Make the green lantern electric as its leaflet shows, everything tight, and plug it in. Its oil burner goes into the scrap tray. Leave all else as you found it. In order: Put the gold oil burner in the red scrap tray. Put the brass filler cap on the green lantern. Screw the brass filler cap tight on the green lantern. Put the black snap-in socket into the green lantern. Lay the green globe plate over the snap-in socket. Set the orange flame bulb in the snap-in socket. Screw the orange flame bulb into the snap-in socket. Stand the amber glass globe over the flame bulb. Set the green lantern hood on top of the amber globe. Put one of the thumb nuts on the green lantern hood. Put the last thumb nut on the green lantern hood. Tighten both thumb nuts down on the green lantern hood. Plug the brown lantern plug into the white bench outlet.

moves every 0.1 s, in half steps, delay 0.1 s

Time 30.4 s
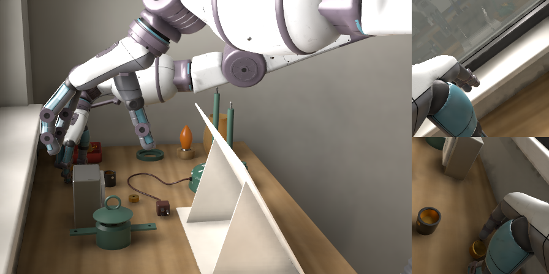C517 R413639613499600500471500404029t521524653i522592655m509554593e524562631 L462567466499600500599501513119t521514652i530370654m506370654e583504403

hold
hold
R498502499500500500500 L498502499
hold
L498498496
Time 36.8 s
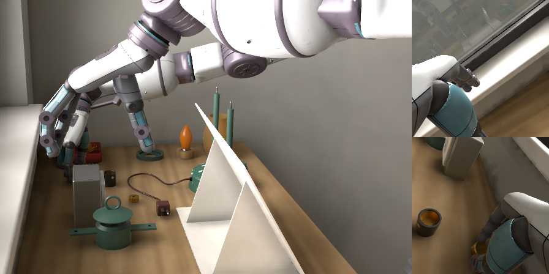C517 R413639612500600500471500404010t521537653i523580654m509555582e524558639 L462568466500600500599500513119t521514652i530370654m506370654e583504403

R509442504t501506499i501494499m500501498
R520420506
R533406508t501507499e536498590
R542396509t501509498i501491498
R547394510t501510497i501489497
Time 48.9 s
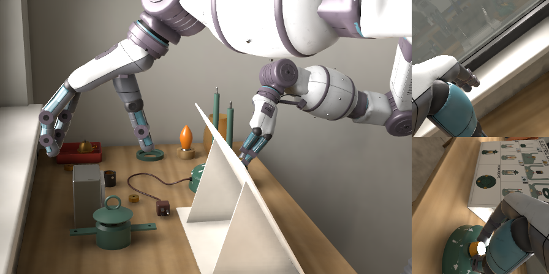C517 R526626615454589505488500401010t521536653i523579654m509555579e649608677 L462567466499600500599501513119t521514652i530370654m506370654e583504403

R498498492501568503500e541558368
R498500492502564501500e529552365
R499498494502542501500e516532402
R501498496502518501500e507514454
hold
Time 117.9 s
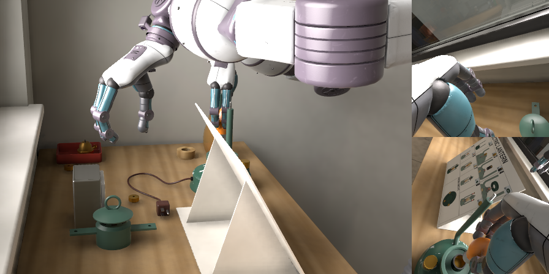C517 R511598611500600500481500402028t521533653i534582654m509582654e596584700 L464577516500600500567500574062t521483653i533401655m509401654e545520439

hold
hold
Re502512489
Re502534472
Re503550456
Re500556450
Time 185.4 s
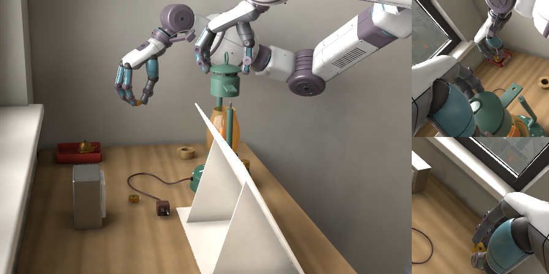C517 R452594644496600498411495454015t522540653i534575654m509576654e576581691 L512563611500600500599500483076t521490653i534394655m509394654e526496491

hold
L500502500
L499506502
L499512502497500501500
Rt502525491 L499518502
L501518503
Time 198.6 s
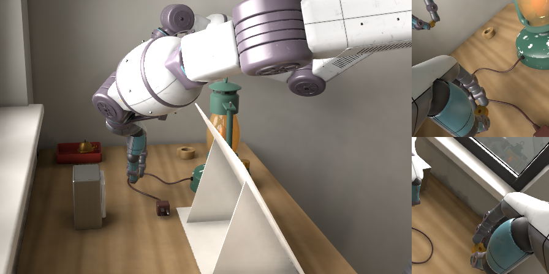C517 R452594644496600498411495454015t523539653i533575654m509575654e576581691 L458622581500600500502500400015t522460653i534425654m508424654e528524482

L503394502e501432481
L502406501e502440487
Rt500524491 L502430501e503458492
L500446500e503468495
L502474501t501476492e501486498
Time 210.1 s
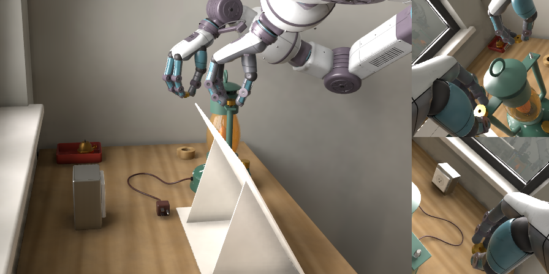C517 R487585641495600498414495449015t521539653i533574654m509575654e604579696 L516579592500600500598500478019t521462653i534423654m508422654e555497474

R576428462499488497500 L492502494519506496500t500505500i500494500m501494500
R575430464499488497500 L493502495521508495500t500505500
R566442467499488497500 L498502496521508495500t500504500m500498500
R555458472499490497500 L498502496521508495500t500501500
R536482483499494497500 L498502496521508495500t500499500e516526458
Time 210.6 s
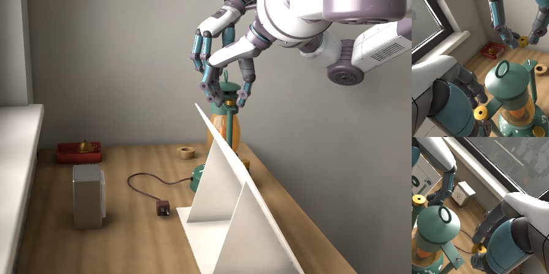C517 R505568632496600497420495441015t521539653i533574654m509575654e608574702 L515579592505599516596500473031t521469653i534417654m509417654e557504464

R517502492e508508498 L498502496519506494500e516522462
R506510499e505512496 L498502496512504496500
R501506498
hold
hold
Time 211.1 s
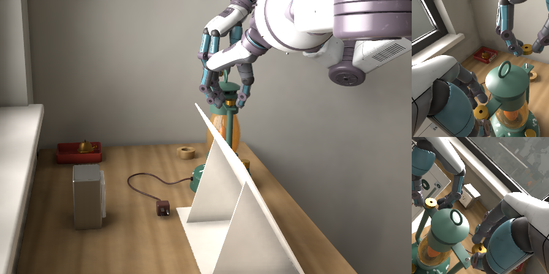C517 R509568630496600497421495439015t521539653i533574654m509575654e609575702 L514580592509596526595500469030t521467653i534417654m509417654e560509457

hold
L500500500
R500502500
R502506501
R502512504
R503518502502500501500
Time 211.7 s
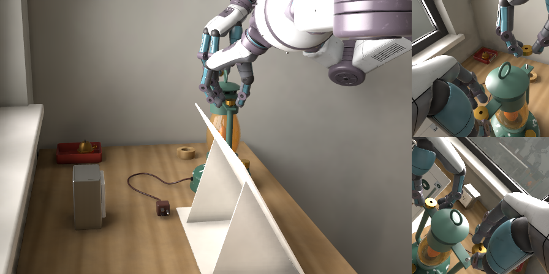C517 R509568630497600497421496439015t521539653i533574654m509575654e609575702 L514579592508596526595500469030t521467653i534417654m509417654e560508457

R503524502
R502528501
R499530502501500498500
R500524500
R500514500
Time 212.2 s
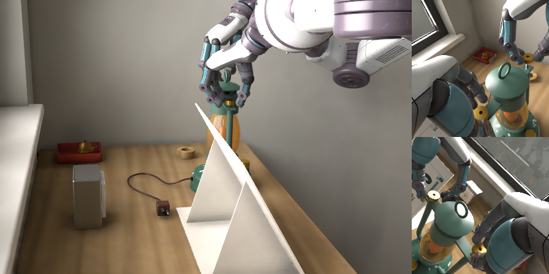C517 R509574631497600498421496439015t521539653i533574654m509575654e613577703 L514579592508596526595500469030t521467653i534417654m509417654e560508457

R500510500
R500508500
R500506500
hold
hold
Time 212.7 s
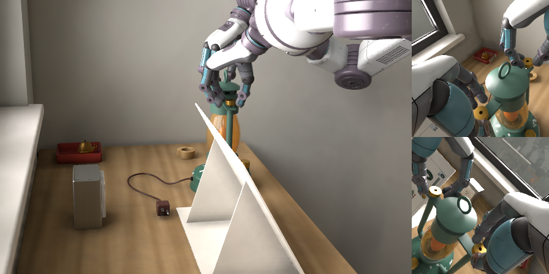C517 R509577631497600498421496439015t521539653i533574654m509575654e614578702 L514579592508596526595500469030t521467653i534417654m509417654e560508457

hold
R502504501
R502508501
R500508500
R500504500500504500500
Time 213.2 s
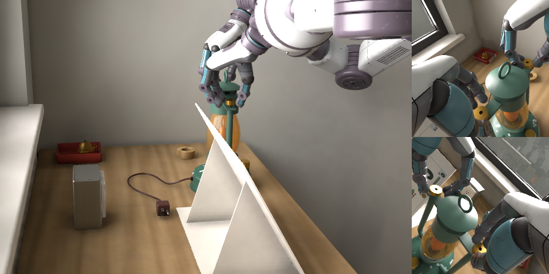C517 R509578631497600498421496439015t521539653i533574654m509576654e614578702 L514579592508596526595500469030t521467653i534417654m509417654e560508457

R502502501500526500500
R502502501500550500500e508518488
R501502498500564500500e501524481
R501502498500568500500e491526474
R501502498502568501500e481526470
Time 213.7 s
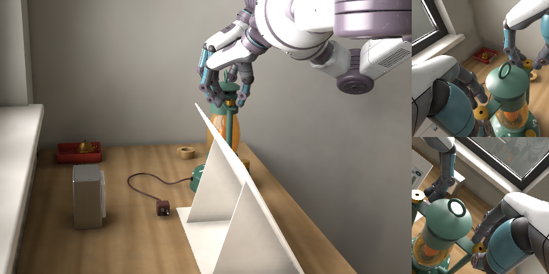C517 R509578631497600499405496469015t521540653i534574654m509576654e615581700 L514579592508596526595500469030t521467653i534417654m509417654e560508457

R503502499502568501500
R503502499502568501500
R501502498501564498500t503522493
R501500498503542499500
hold
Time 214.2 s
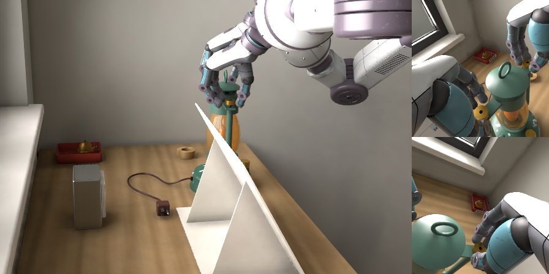C517 R509578631496600500403496525015t521540653i534575654m509576654e608587691 L514579592509596526595500469030t521467653i534417654m509417654e560508457

hold
hold
Rt502512497i499494498m499494498 Lt500502500i500498500m500498500
R501502498498498499500t499500500i500499500m500499500 L501500498500498500500
R502502494492478497500t500499500i500501500m500501500 L505500493500480500500
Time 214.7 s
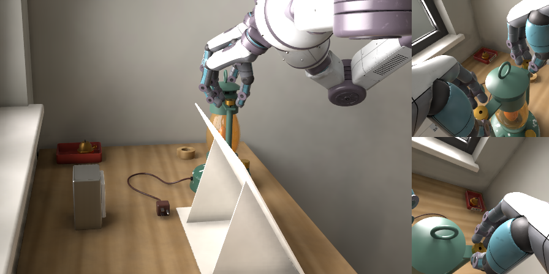C517 R509578631496600502404496528016t521539653i534575654m509576654e606588690 L514579592508596526595500469032t521468653i534416654m509416654e560508457

R501502491487456494500 L507500490500458500500
R503504495485444494500t501499500i500501500m500500499 L507500493500444500500e488510528
R503502499482444498500i500501500m500499499 L507500497500438500500e480506547
R503502502479446498500t500495500i500505500m500502499 L508500503499434502500e473506564
R503502502481446496500t500493500i500508500m500505500 L509502504497430501500e470510579
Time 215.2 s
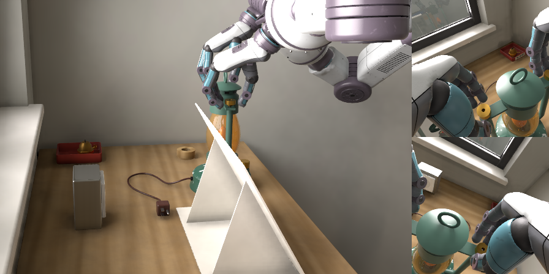C517 R510579629501600491400500490021t521538653i534577655m509581654e612586694 L515579590498596528600499509034t521469653i534415654m509415654e558510462

R499500504481446496500m500506500 L508500506497426501500e471510592
R498500506482448495500 L507500507497420501500e473516603
R497504505483448493500m500501500 L508502510497416501500e475526611
R497502505486450493500m500498500 L505500511497420501500e480530607
R496502502489466495500 L504502508496448499500
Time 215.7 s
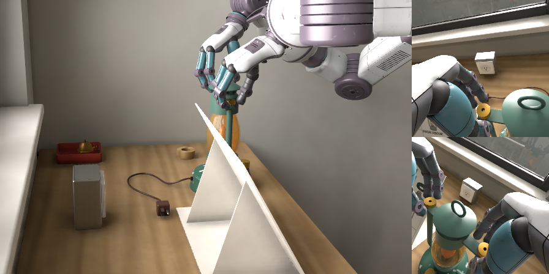C517 R510579630513597480415500447034t521531653i534584655m509587654e613584697 L517579591481596521572499569034t521469653i534415654m509415654e552515483

L501500503496478499500
hold
hold
L503500499
Ri500501500
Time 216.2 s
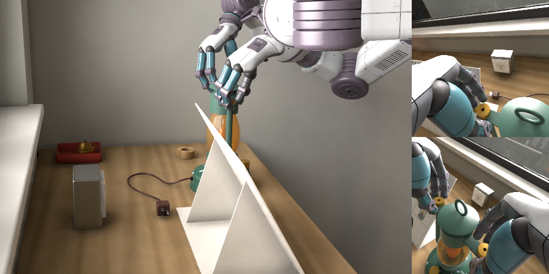C517 R510579630516596478421499438033t521531653i534584654m509585654e611584696 L517579591478596517560500580034t521469653i534415654m509415654e550518492

hold
R500500500 L499502502
L499502502
hold
hold
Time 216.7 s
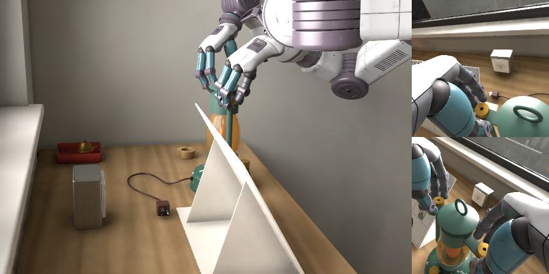C517 R510579630516596478421499438034t521531653i534585655m509585654e611584696 L517580592478596516560500580034t521469653i534415654m509415654e550518493

Rt500501500i500499500m500499500 Lt500498500m500501500
Rt500505500i500495500m500496500 Lt500494500i500504500m500504500
Rt500508500i500492500m500492500 Lt500491500i500507500m500508500
Rt500510500i500490500m500490500 Lt500490500i500510500m500510500
Rt501500500i500501500m500501500 Lt500499500i500499500m500499500
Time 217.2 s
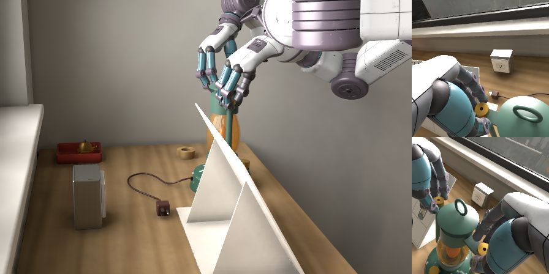C517 R510579630516596478421499439023t521537653i534579655m509581655e611584696 L517580592478596516560500580022t521463653i534420654m509421654e550518493

Rt501501499i500502499m500500498 Lt501498498i499500499m500498499
Rt501506497i499501498m499498497 Lt501496498m500498499
Rt501508497i499497499m499496498 Lt500498499
Rt500506499i500497500m500495499 Lt500498500i500502500m500501500
Rt499500501i500500501m500497500 Li500503500
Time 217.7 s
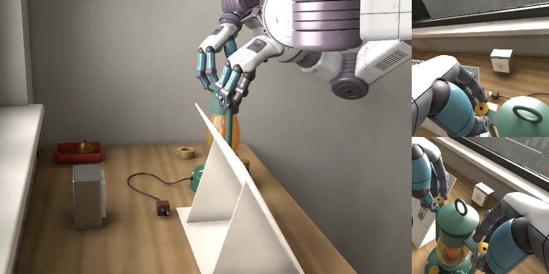C517 R510579630517596478421499438018t522541651i533577653m509581654e611584696 L517580592478596516560500580020t522461652i534419654m509421653e550518493

R500498500500504500500t499499501 L501500498500506500500
R500500500501528498500t500501500i500500501m500496499 L498500496500538500500m500501500
R503502499501556498500t500503499i500499500e534522499 L495500494500574500500t500497499e514466408
R504500498500570500500t500504499m500496499e541530494 L492498490502592501500i499503499m500501500e524462383
R503500495501572503500t500505499i500498499m500495499e532530488 L492498490503594499500t500495499i499503499m500502500e531472380
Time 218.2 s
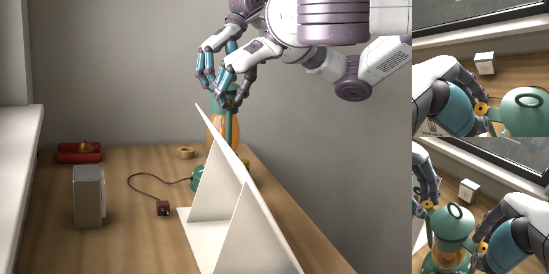C517 R510579630511596474408500460018t522540652i533576654m509581654e614585696 L516580592484596522583501556020t522461652i534420654m509422654e552515485

R501500498502572501500t501506498i500498499e520526485 L492498494503590499500t500494499i499504499m500502500e533484392
R500502500500574500500t501506498i500498499m499493497e507528476 L492498497503584499500t500492499i499505499m500502500e533488406
R500502500500578500500t501506498i500498499m499492497e491530467 L492498502503578499500t500492498i499507499e529490425
R501500498503582499500t501507498i500498500m499492497e476530457 L493498503503572499500t500492498i499508498m501500500e524490444
R502500497503586499500 L493500503503564499500i499509497e518488459
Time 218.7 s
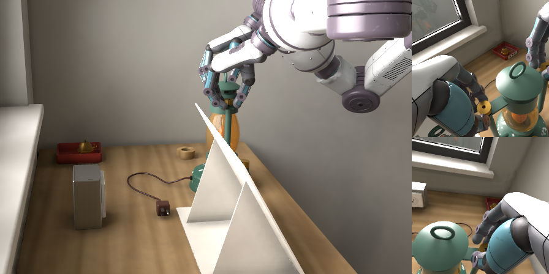C517 R509579629493596472403500524014t522542652i533573653m509580654e618593691 L515580590504597526599500486015t522458652i534418655m508427652e558509461

R501500496503584499500 L495500504503556499500t499492498i499512497m501499501e514488473
R501502496503556499500t499505499i500499500m500493498 L496502502503534499500t500494499i499510498m501497502e507496486
R499500497503524499500m500493498 L501500503503514499500t500496499i499509498m501495503e503500492
Ri500499500m500493498 Lm500499501e501502496
R504502501t500505499i500499500 Lt503494498m500502499
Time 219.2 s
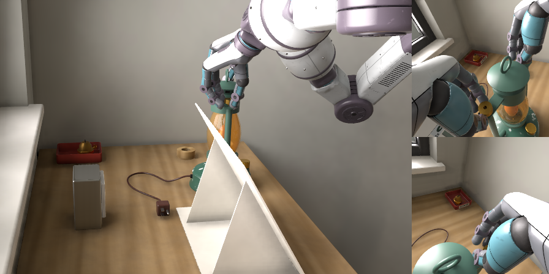C517 R508579629481596479425500566008t522546651i533572653m509578654e610598680 L514580590512596524590500455014t519457652i534420655m509425654e561507455

R503500499501500498500 Lt503493498
Ri500499500 Lt502494498i499506498
Rt500499500i500503500m500497499 Lt501498500i500502500m500499501
R503502499501494498500t499490502i500509501m500503500 L502500501500498500500t500501500i499500500m500498501
R502502501501464498500t499484502i501513501m500507500 L506500502500478500500i500499500m500498501
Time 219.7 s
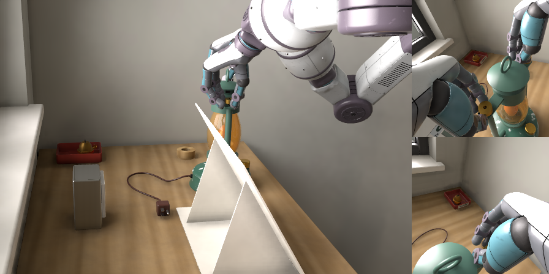C517 R508579629481596479425500566008t523547651i533573653m509578654e609598680 L514580590512596525590500455014t519457652i534419655m509427653e561507455

R503502502500430500500t498483502i501510501m500507500 L509500501500456500500t500502500m500498500
R504500505498414499500t499485502m500505501 L512500501500440500500m500498500e489516527
R503496507497414501500t500495501 L512498501500434500500t500504500i500499499m500496500e482510541
R498496506497420501500t501500500m500500501 L509498501500426500500t501508500i500496499m500492500e475508558
R498502503497424501500t500502500m500499500 L507504500497420501500t502508501i499496499m500491500e470514576
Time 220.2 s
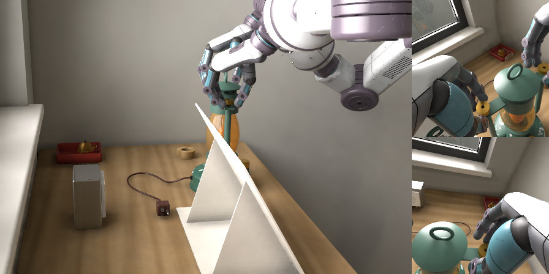C517 R510579630497596474401500512036t521529654i534584654m509586655e617592692 L515580591501596529600500496022t519461652i534415655m509421654e559510459

R496496502497426501500 L506498502497414501500t502506501m500492501e468512597
R498498503497426501500t500501500 L508498506497408501500i499500500m500497501e468516611
R498502503497426501500e469476506 L509502508497402501500t501502500i500502500m500501500e469528624
R498498503497430501500e461480497 L506498509496406502500i500503500m500502500e474532623
R498498503497454501500e471488497 L504498505494438501500
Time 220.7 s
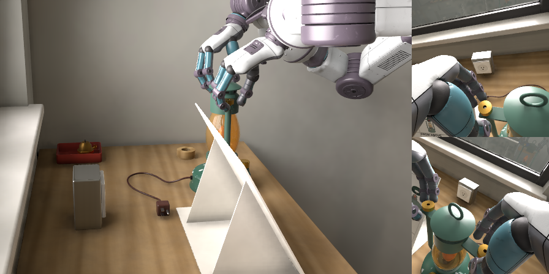C517 R510579630513596477413500450034t521531654i534584654m509585655e614584698 L517580591482596522575498567034t521468653i533413654m509414654e552515481

L502500501494472501500
hold
R502496497 L502496497499498502500
hold
hold
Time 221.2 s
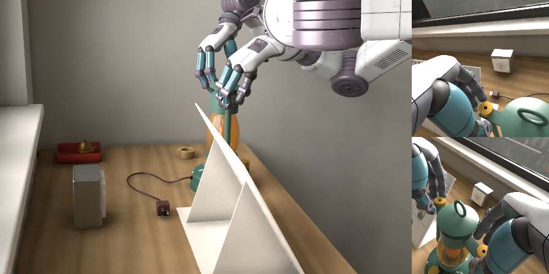C517 R510579630516596478421500439034t521531654i534584654m509585655e611582697 L517580591478596517560500580034t521469653i533415654m509415654e550518492

Ri500501501
R500500500500498500500t500504500i500498501m500496500 Lt500498500i500502500m500503500
Rt500508500i500494500m500492500 Lt500495500i500505500m500507500
Rt500511500i500493500m500490500 Lt500491500i500508500m500510500
Rt500505500i500493500m500494500 Lt500490500i500510500m500505500
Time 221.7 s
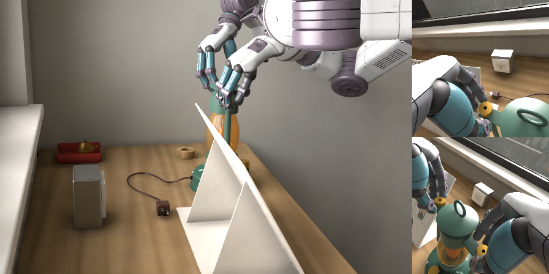C517 R510579630517596478421500438024t521536654i534581655m509580655e611582697 L517580591478596516560500580027t522466653i533418654m509420655e550518492

Rt500499499i500494499m500499499 Lt500497500i500498500m500505500
Rt500505498i500499499m499496498 Lt500498500m500503500
Rt501511497i500499499m499494498 Lt500498499i500504499m500502499
R500500500t501516496i499498499m499492497 Lt501493498i499509499m500503498
Lt501490497i499510498m499504498
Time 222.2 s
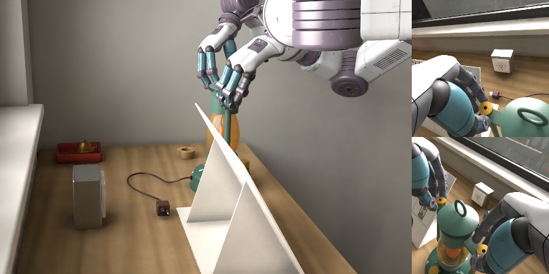C517 R510579630517596478421500438018t522538653i534575654m509577655e611582697 L517580591478596516560500580016t521459653i534419655m509426654e550518492

Ri499497499
R498500499500516500500 L498500499500522500500t501490497i499510497
R499500497500544500500 L493500495500558500500m500501500e511472427
R501500496500564500500 L492500490500586500500t503492498e520464393
R502500494500572500500 L492500490501594498500e528470381
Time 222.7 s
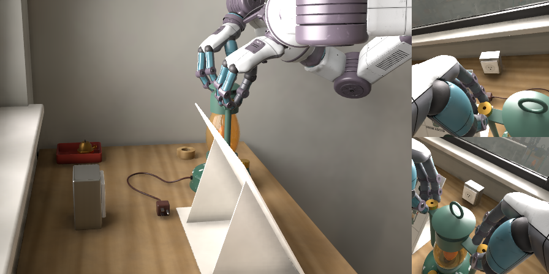C517 R510579630513596475411500454015t522539653i533572653m509577655e613583698 L516580591482596521578501563011t519457652i534420655m508430652e551516486

R501502496500574500500 L493500493503592499500t505492498m500501500e533480387
R501502496500574500500e513530477 L492500497503586499500e534488400
R501502496500574500500e498534467 L494500498503580499500e530492417
R502502494503578499500e481534460 L493500500504574498500e526492433
R502502494503584499500 L494500501504568498500e522490450
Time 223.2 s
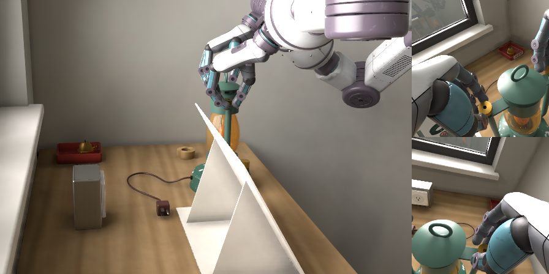C517 R509579630495596472401500517015t521540653i533572653m509578655e619590694 L515580590501597526600500493011t520456652i534419655m508431652e558509462

R499502494503590499500t501511497 L494500501503562499500i498512497e516488465
R499502494500572500500 L499500502503548499500e509490480
R501500496501540498500 L499500502e505496489
R502502497501512498500 Le502500497
hold
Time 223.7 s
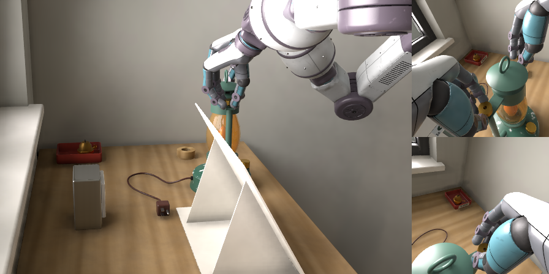C517 R508579630481596479425500567015t521541653i533572653m509580655e610597683 L514580590512596524590500456011t520457652i534420655m508432652e561506455

hold
Rt501507498m500492497 Lt504494499i499508498
R499500497501496498500t500502499m500497499 Lt501498500i500503500
R500502500501464498500t500499500m499500500 L503502502500480500500t500500499i500499500
R502502501500430500500i500501500m500501500 L506502502500456500500t500500499m500499500
